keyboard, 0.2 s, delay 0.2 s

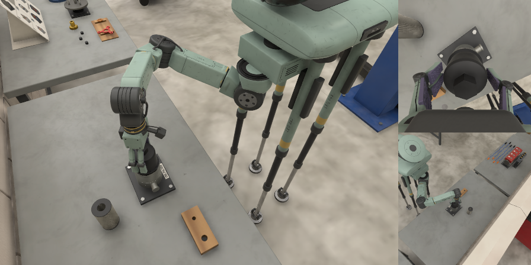R -177 704 488, 0 100 0, 10 0 99, 90. Base. Camera 1688, 0 77 64, 100 0 0

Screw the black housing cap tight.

> e1 x24
